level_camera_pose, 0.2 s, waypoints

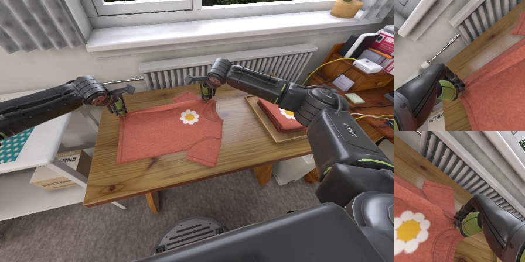R 37 459 558, -1 100 2, -22 -2 97, 0, tips 15 32 124, 21 47 124, 5 48 126, -12 47 122, -28 49 109. L -313 458 462, -1 100 2, 24 2 -97, 0, tips 15 -39 125, 22 -52 126, 3 -48 125, -12 -47 122, -28 -49 109. Base. Head -14 52. Camera 506, 0 79 62, 100 0 0
R509615389499600502478498597000t500500500i500500500m500500500r500500500l500500500 L422615366499600502524502403000t500500500i500500500m500500500r500500500l500500500 B500500500 E500500

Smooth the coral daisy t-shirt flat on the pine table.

R510611387499600502478498597000t505541479i497479488m500487493 L423611363499600502524502403000t506456474i496528486m503511493
